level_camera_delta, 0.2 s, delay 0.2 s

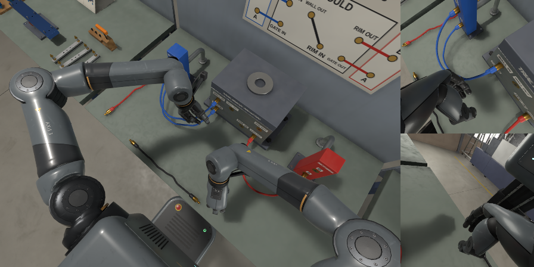R 80 758 27, 14 99 8, -22 11 -97, 31, tips 17 23 123, 26 70 125, 6 71 124, -13 40 66. L 10 687 308, 61 70 -36, 54 -71 -46, 31, tips 17 -23 124, 26 -70 125, 6 -71 125, -13 -41 67. Base. Camera 871, 0 94 34, 100 0 0

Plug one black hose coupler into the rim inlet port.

R426532507486547509501t500500500i501500500m500501501r500500500 L482495510499500500499t500501500i500500500m500500500r500500500 B500500500
